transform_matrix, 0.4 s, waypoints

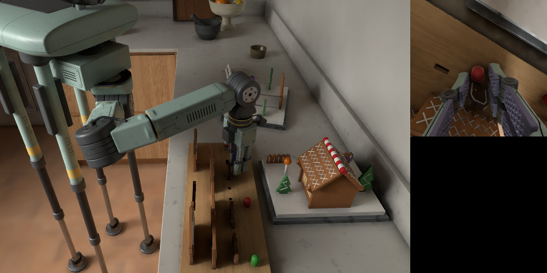R 674 20 56, 0 0 -100, 88 -47 0, 26. Base. Camera 978 -648 682, -43 69 -59, 85 53 0
matrix: 0.472 0.881 0.001 0.674 0.881 -0.472 0.002 0.020 0.003 0.000 -1.000 0.056; gripper: 0.026
base: 0.000 0.000 0.000

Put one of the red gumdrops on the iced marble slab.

matrix: 0.473 0.881 0.002 0.673 0.881 -0.473 0.003 0.021 0.003 0.000 -1.000 0.049
